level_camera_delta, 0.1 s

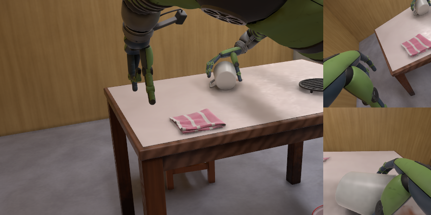R 254 411 1519, -23 84 -50, -97 -21 11, 118, tips 15 -28 141, 23 110 144, 7 110 144. L -61 240 795, 0 100 -1, 38 0 -93, 74, tips 15 21 143, 15 -103 143, 6 -33 81. Camera 452, -2 33 94, 100 7 0

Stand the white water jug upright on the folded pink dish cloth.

R500500500500500500497t500505502i500494500m500495500 L500500500500500500501t500500500i500500500m500500500
